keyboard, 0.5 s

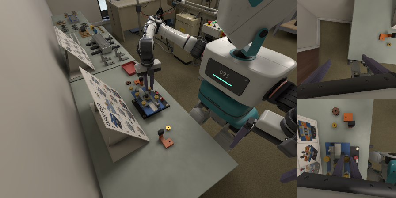R -24 557 608, 0 100 0, 93 0 37, 21. L 303 444 153, 0 100 0, -70 0 71, 128. Base. Camera 651, -4 73 68, 100 5 0

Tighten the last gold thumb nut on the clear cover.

R> q7 z15
